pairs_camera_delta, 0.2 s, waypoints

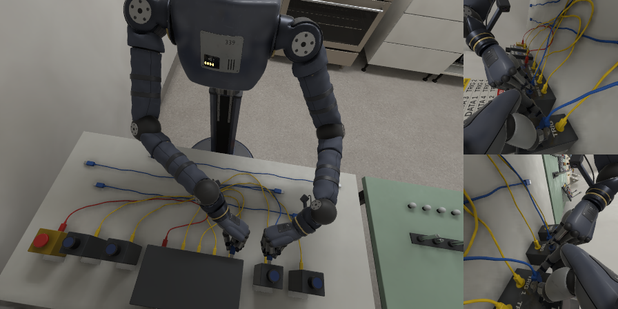R 4 296 705, -15 92 37, 99 16 1, 4, tips 15 35 125, 15 61 127, 7 45 63, -10 43 56, -22 42 51. L 124 317 705, -15 92 36, 99 16 0, 4, tips 14 -34 124, 16 -61 125, 7 -45 63, -10 -43 56, -22 -42 51. Base. Camera 850, 7 -48 -87

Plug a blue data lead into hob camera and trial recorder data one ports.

R: position x=-4 y=+6 z=-3 rotation rx=+0.0 ry=+0.1 rz=+0.0 grip=-4 thumb thumb_x=+1 thumb_y=+13 thumb_z=-3 index index_x=+1 index_y=-12 index_z=-3 middle middle_x=+0 middle_y=+0 middle_z=+0 ring ring_x=-1 ring_y=+0 ring_z=+1 little little_x=+1 little_y=-2 little_z=+2 | L: position x=-1 y=+6 z=-4 grip=-4 thumb thumb_x=+1 thumb_y=-10 thumb_z=-3 index index_x=+0 index_y=+9 index_z=-3 middle middle_x=+0 middle_y=+0 middle_z=+0 ring ring_x=+0 ring_y=+0 ring_z=+0 little little_x=+1 little_y=+1 little_z=+0 | base forward=+0 left=+0 turn_left=+0.0
